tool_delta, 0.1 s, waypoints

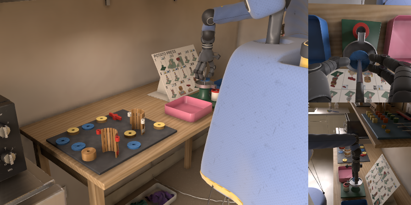R 300 513 1656, 0 100 0, -70 0 -71, 46, tips 0 -36 160, 15 32 161, -15 33 161. Base. Camera 645, 0 37 93, 100 0 0

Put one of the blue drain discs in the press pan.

R500500500501500500485t500504498i500496499m500496499 B500500500
